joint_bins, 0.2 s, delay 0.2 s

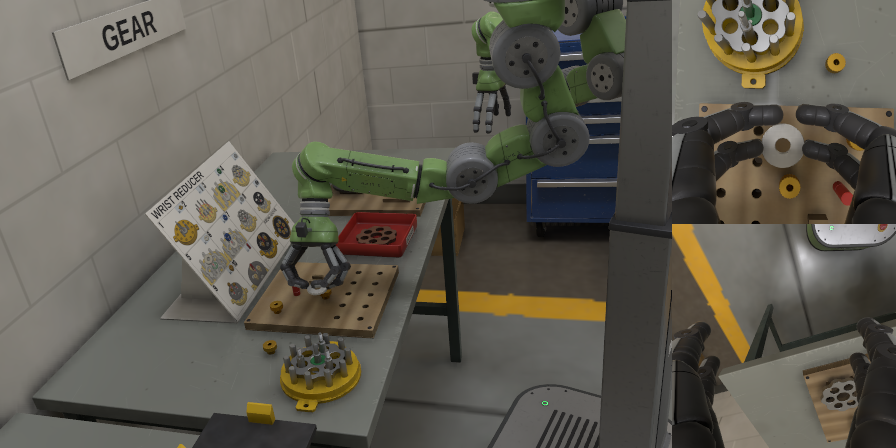R joints 31 -38 93 62 106 163 -14, 377 -372 144, 0 0 -100, 0 100 0, 126, tips 18 -74 147, 18 74 147, -18 74 147, -18 -74 147. L joints 25 -20 75 49 110 122 -55, 415 480 72, -14 45 -88, 95 30 0, 9, tips 19 16 128, 18 -9 126, -18 -26 130, -18 25 131. Torso joints 767. Base. Camera -321 1328 761, 55 -71 -44, -82 -55 -14

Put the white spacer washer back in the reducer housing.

128 128 128 128 128 128 128 255 128 128 128 128 128 128 128 128 128 128 128 128 149 130 125 131 138 116 116 18 128 128 128 128 128 128 128 128 128 128 128 128 128 128 128 128
